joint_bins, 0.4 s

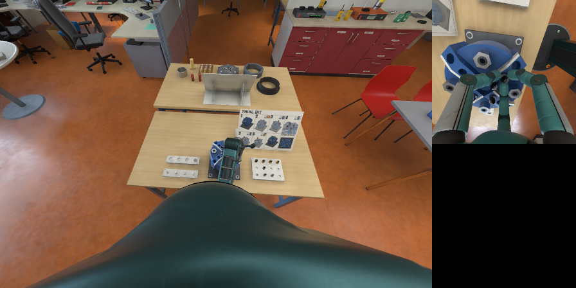R joints 18 8 101 -10 -71 -166, 466 -142 205, 0 0 -100, -85 53 0, 17, tips 0 -16 152, 14 8 152, -15 9 152. Torso joints 840. Camera 98 -6 960, 53 -5 -85, -9 -100 0

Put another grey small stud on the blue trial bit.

127 128 129 128 126 128 34 128 127 128 129 128 128 128 128 128 128
